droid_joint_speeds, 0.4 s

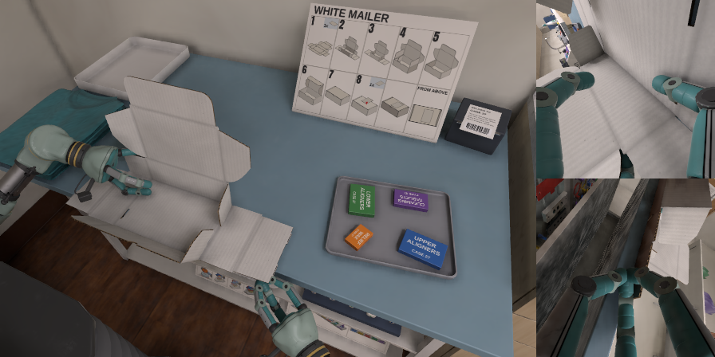R joints -13 44 -3 95 158 -60 -88, 411 -266 842, 55 83 0, 0 0 100, 0, tips 0 -5 146, 5 4 147, -6 4 146. L joints 29 29 -20 101 -119 83 123, 523 87 910, 24 -86 -44, -32 36 -88, 75, tips 0 42 145, 41 -24 147, -41 -24 146. Torso joints 355. Base. Camera 168 -425 1511, 58 30 -76, 40 -91 -6

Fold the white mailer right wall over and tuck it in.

[0.01, -0.04, 0.04, -0.01, -0.06, -0.04, 0.06, 0.74, 0.000, 0.000, 0.000, 0.000, 0.000, 0.000, 0.000, 0.000, 0.000, 0.00, 0.00, 0.00, 0.00, 0.00, 0.00, 0.00, 0.28, 0.000, 0.000, 0.000, 0.000, 0.000, 0.000, 0.000, 0.000, 0.000, 0.000, 0.000, 0.000, 0.000]
